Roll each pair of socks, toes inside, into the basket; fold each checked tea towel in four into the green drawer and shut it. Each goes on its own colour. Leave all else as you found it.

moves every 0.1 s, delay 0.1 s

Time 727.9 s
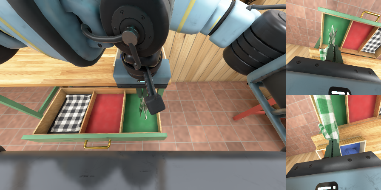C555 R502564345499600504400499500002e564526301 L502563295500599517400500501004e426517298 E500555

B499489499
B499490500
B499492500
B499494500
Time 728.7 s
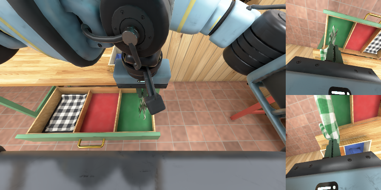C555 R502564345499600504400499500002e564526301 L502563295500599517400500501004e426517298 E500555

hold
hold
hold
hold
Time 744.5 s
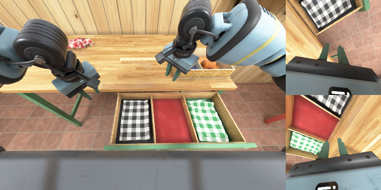C555 R533576328500599514432490572028e603539292 L452580307500599513433509426028e380523274 E500555

B505539500
B505539500
B504539500
B504538500
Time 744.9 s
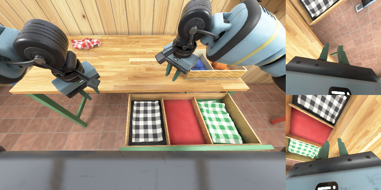C555 R533576328500599514432490572028e603539292 L452580307499599513433509426028e380523274 E500555

B504537500
B504536500
B504536500
B504535500
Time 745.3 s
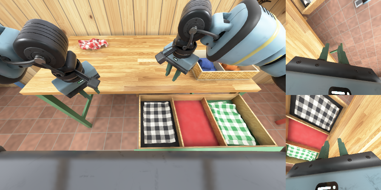C555 R533576328500599514432489572028e603539293 L452580307499599513433509426028e379523274 E500555

B504534500
B503532500
B503531500
B503530500
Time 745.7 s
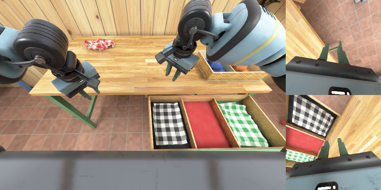C555 R533576328500599514432490572028e603539292 L452580307500599513433509426028e380523274 E500555

B503529500
B503527500
B503526500
B503524500
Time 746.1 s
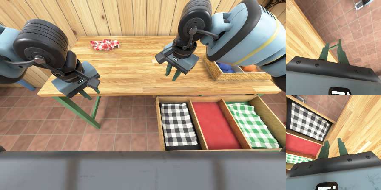C555 R533576328500599514432490572028e603539293 L452580307500599513433509426028e380523274 E500555

B503523500
B502521500
B502520500
B502518500
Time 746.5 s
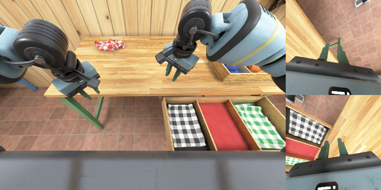C555 R533576328500599514432490572028e603539292 L452580307500599513433509426028e380523274 E500555

B502516500
B502515500
B501513500
B501511500
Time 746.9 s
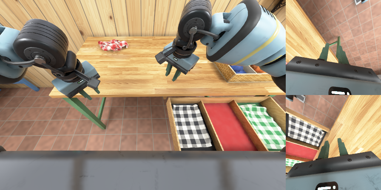C555 R533576328500599514432489572028e603539293 L452580307499599513433509426028e379523274 E500555

B501509500
B501507500
B501505500
B500504500
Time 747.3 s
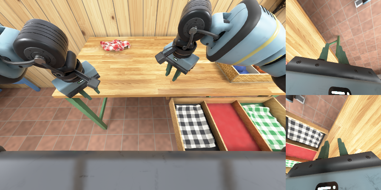C555 R533576328500599514432490572028e603539293 L452580307500599513433509426028e380523274 E500555

hold
B503502501
B509506502
B518513502
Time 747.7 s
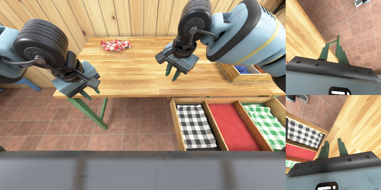C555 R533576328500599514432489572028e603539293 L452580307499599513433509426028e379523275 E500555

B526519503
B533524505
B539528506
B543532506
